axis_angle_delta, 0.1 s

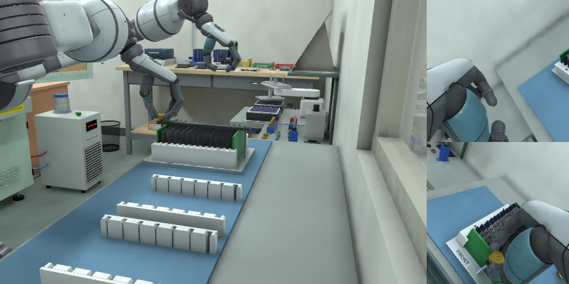R 647 109 131, -1 1 -100, 98 22 -1, 18, tips 23 39 153, 34 78 154, 9 78 154. L 798 390 224, 0 0 -100, -97 26 0, 16, tips 24 -33 134, 26 -84 135, 9 -54 93. Base. Camera 885 -949 351, -8 96 -27, 100 9 2

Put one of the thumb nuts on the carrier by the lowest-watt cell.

right position: 0.0 0.1 0.0; rotation: -0.03 0.01 -1.00 18.5; gripper: 0.3; thumb: 0.0 0.7 -0.2; index: -0.1 -0.4 -0.1; middle: -0.1 -0.4 -0.1
left position: 0.0 0.1 0.0; rotation: -0.89 -0.46 0.03 0.1; gripper: 1.6; thumb: 0.0 0.0 0.0; index: 0.0 0.0 0.0; middle: 0.0 0.0 0.0
base: 0.0 0.0 0.0
